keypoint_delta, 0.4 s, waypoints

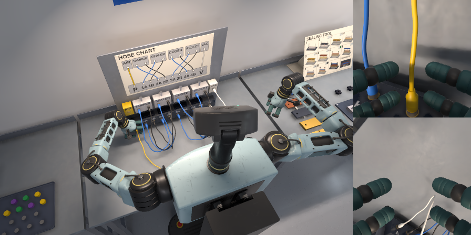R 448 894 702, -14 99 5, -36 0 -93, 40, tips 19 -28 112, 19 28 113, -19 28 112, -19 -28 112. L -257 1055 689, 39 91 16, -87 42 -27, 25, tips 19 20 109, 19 -21 109, -19 -21 109, -19 21 109. Base. Camera 1115, -3 80 60, 100 4 0

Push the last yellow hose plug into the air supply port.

R500500500498500495502500504t500500500i500500499m500501500r500500500 L474462454487506496513493504t500508504i500492504m500492504r500508504 B500500500
